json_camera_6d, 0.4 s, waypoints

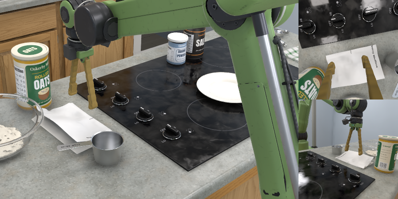R -190 -6 1297, -4 86 50, 67 40 -63, 85. Camera 732, 5 -86 -50
{"arm": {"position": [-0.190, -0.006, 1.297], "rotation": [0.741, -0.313, 0.594, 0.671, 0.396, -0.627], "gripper": 0.085}}

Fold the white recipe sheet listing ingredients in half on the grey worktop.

{"arm": {"position": [-0.189, 0.015, 1.293], "rotation": [0.742, -0.313, 0.593, 0.669, 0.404, -0.624], "gripper": 0.045}}
